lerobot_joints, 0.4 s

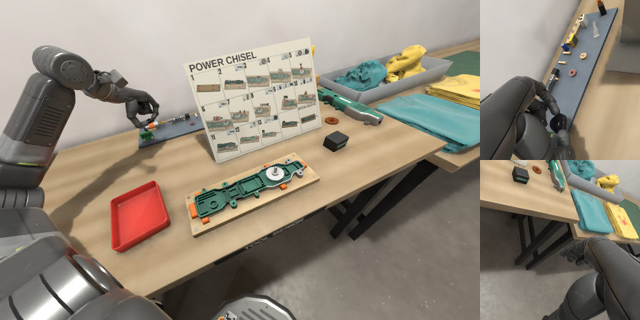R joints 133 87 -68 126 -72 99 -151, 331 -335 204, 0 0 -100, 97 26 0, 96, tips 15 -12 123, 21 106 124, 4 106 125, -13 107 122, -28 104 102. L joints -1 82 48 103 78 -90 16, 422 539 117, 0 0 -100, -98 -19 0, 13, tips 18 -27 106, 18 -66 108, 6 -45 63, -10 -43 56, -22 -42 51. Torso joints 162. Base. Head 29 35. Camera 166 43 382, 59 39 -71, 47 -88 -9
{"right_j1.pos": 133.3, "right_j2.pos": 87.0, "right_j3.pos": -67.8, "right_j4.pos": 125.6, "right_j5.pos": -72.2, "right_j6.pos": 99.1, "right_j7.pos": -150.5, "right_grip.pos": 100, "right_thumb_x.pos": 15.0, "right_thumb_y.pos": -12.0, "right_thumb_z.pos": 123.1, "right_index_x.pos": 21.1, "right_index_y.pos": 105.7, "right_index_z.pos": 124.2, "right_middle_x.pos": 4.0, "right_middle_y.pos": 106.2, "right_middle_z.pos": 125.3, "right_ring_x.pos": -12.5, "right_ring_y.pos": 106.7, "right_ring_z.pos": 121.6, "right_little_x.pos": -28.2, "right_little_y.pos": 104.4, "right_little_z.pos": 102.2, "left_j1.pos": -1.5, "left_j2.pos": 81.6, "left_j3.pos": 48.0, "left_j4.pos": 103.2, "left_j5.pos": 77.6, "left_j6.pos": -90.5, "left_j7.pos": 15.6, "left_grip.pos": 14, "left_thumb_x.pos": 17.8, "left_thumb_y.pos": -27.4, "left_thumb_z.pos": 106.4, "left_index_x.pos": 17.5, "left_index_y.pos": -65.7, "left_index_z.pos": 107.9, "left_middle_x.pos": 6.4, "left_middle_y.pos": -45.5, "left_middle_z.pos": 62.5, "left_ring_x.pos": -10.4, "left_ring_y.pos": -43.2, "left_ring_z.pos": 55.7, "left_little_x.pos": -21.9, "left_little_y.pos": -41.9, "left_little_z.pos": 50.8, "t1.pos": 161.9, "forward.pos": 0.0, "left.pos": 0.0, "turn_left.pos": 0.0, "pan.pos": 28.6, "tilt.pos": 35.4}

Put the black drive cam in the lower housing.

{"right_j1.pos": 134.0, "right_j2.pos": 86.6, "right_j3.pos": -67.1, "right_j4.pos": 125.2, "right_j5.pos": -71.7, "right_j6.pos": 100.0, "right_j7.pos": -150.3, "right_grip.pos": 100, "right_thumb_x.pos": 14.9, "right_thumb_y.pos": -11.9, "right_thumb_z.pos": 123.1, "right_index_x.pos": 21.1, "right_index_y.pos": 105.6, "right_index_z.pos": 124.2, "right_middle_x.pos": 3.9, "right_middle_y.pos": 106.2, "right_middle_z.pos": 125.3, "right_ring_x.pos": -12.6, "right_ring_y.pos": 106.7, "right_ring_z.pos": 121.6, "right_little_x.pos": -28.2, "right_little_y.pos": 104.3, "right_little_z.pos": 102.2, "left_j1.pos": -3.5, "left_j2.pos": 77.5, "left_j3.pos": 58.7, "left_j4.pos": 109.4, "left_j5.pos": 88.5, "left_j6.pos": -97.6, "left_j7.pos": 4.3, "left_grip.pos": 0, "left_thumb_x.pos": 17.6, "left_thumb_y.pos": -30.3, "left_thumb_z.pos": 104.9, "left_index_x.pos": 18.2, "left_index_y.pos": -61.4, "left_index_z.pos": 106.1, "left_middle_x.pos": 6.4, "left_middle_y.pos": -45.0, "left_middle_z.pos": 62.9, "left_ring_x.pos": -10.1, "left_ring_y.pos": -42.7, "left_ring_z.pos": 55.8, "left_little_x.pos": -21.2, "left_little_y.pos": -41.1, "left_little_z.pos": 51.5, "t1.pos": 157.9, "forward.pos": -0.1, "left.pos": 0.0, "turn_left.pos": 0.0, "pan.pos": 28.5, "tilt.pos": 35.4}
